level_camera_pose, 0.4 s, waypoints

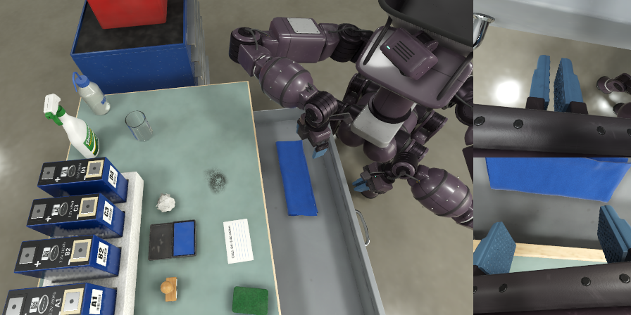R 200 823 513, 0 100 0, 38 0 -92, 94. L 391 990 423, -56 82 -4, -8 0 100, 10. Camera 1763, -4 87 49, 100 5 0
R550706378500600500538500408094 L598748356444582496492500600010

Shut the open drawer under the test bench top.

R550703384500600500542500409094 L596754356436577495492500600010
